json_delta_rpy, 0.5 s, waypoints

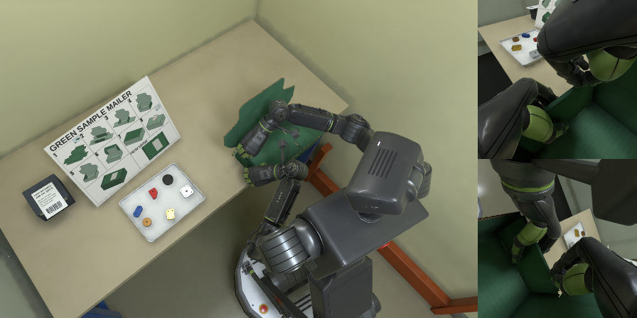R 445 68 97, 28 20 -94, -57 82 1, 0, tips 14 45 123, 19 52 126, 5 49 125, -12 51 122, -28 88 110. L 399 61 34, 52 -9 -85, -16 -99 1, 16, tips 15 -31 125, 21 -64 125, 4 -60 125, -12 -63 121, -28 -63 109. Base. Camera -31 475 1280, 35 -28 -89, -48 -87 8

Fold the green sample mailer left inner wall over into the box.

{"right": {"position": {"x": -0.3, "y": -2.6, "z": -8.3}, "rotation": {"roll": -0.7, "pitch": 0.1, "yaw": 0.0}, "thumb": {"thumb_x": 4.8, "thumb_y": 23.7, "thumb_z": -12.3}, "index": {"index_x": 0.6, "index_y": -16.6, "index_z": -7.1}, "middle": {"middle_x": 0.2, "middle_y": -5.9, "middle_z": -3.8}, "ring": {"ring_x": -0.1, "ring_y": 1.2, "ring_z": 0.1}, "little": {"little_x": 0.6, "little_y": 1.1, "little_z": 0.0}}, "left": {"position": {"x": -0.1, "y": 0.1, "z": 0.1}, "rotation": {"roll": -0.2, "pitch": -0.1, "yaw": 0.1}, "grip": 0.00, "thumb": {"thumb_x": 1.2, "thumb_y": -20.4, "thumb_z": -6.6}, "index": {"index_x": -0.9, "index_y": 10.8, "index_z": -3.4}, "middle": {"middle_x": -0.1, "middle_y": 7.7, "middle_z": -2.7}, "ring": {"ring_x": 0.0, "ring_y": 6.8, "ring_z": 0.0}, "little": {"little_x": -0.1, "little_y": 5.9, "little_z": 0.0}}, "base": {"forward": 0.4, "left": 0.2, "turn_left": 0.0}}
